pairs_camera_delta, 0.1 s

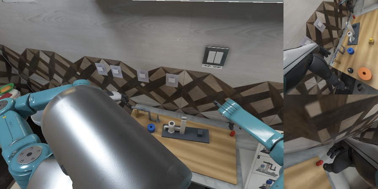R 468 161 816, 9 68 73, 98 -21 7, 28, tips 15 25 124, 24 68 125, 7 68 125. L -118 74 804, 9 67 73, -80 49 -35, 96, tips 15 12 123, 21 -106 124, 4 -106 125. Base. Camera 848, -9 -67 -73

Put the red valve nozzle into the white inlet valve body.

R: position x=+5 y=+9 z=+14 rotation rx=+0.3 ry=+1.0 rz=+0.4 grip=+4 thumb thumb_x=+0 thumb_y=-2 thumb_z=+0 index index_x=+0 index_y=+2 index_z=+0 middle middle_x=+0 middle_y=+1 middle_z=+0 | L: position x=+0 y=+0 z=+0 | base forward=+0 left=+0 turn_left=+0.0
